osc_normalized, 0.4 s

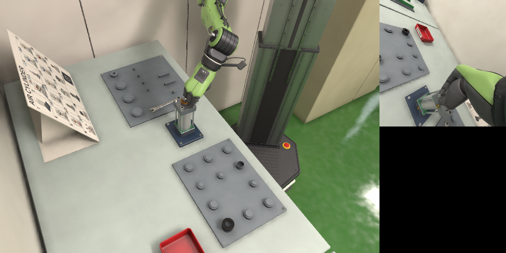R 382 -374 159, -16 -19 -97, 88 -48 -5, 0, tips 12 37 123, 16 56 125, 7 45 65, -10 42 58. Base. Camera 1085 -335 881, -64 -5 -77, -11 99 3

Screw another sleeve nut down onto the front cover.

[0.000, 0.000, 0.000, 0.000, 0.000, 0.000, 0.84, 0.016, -0.020, 0.006, 0.000, 0.028, 0.001, -0.005, -0.008, 0.046, 0.000, -0.008, 0.042, 0.000, 0.000, 0.000]
